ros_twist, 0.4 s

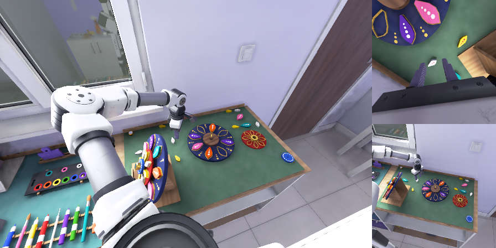R 748 -144 855, 0 2 -100, -87 48 1, 41. Base. Camera 247 -25 1438, 67 -22 -71, -31 -95 0

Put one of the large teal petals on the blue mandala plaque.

twist: {linear: {x: 0.009, y: 0.197, z: -0.051}, angular: {x: 0.77, y: -0.28, z: 0.57}}
gripper: {position: 0.050}
cmd_vel: {linear: {x: 0.001, y: 0.001}, angular: {z: 0.000}}
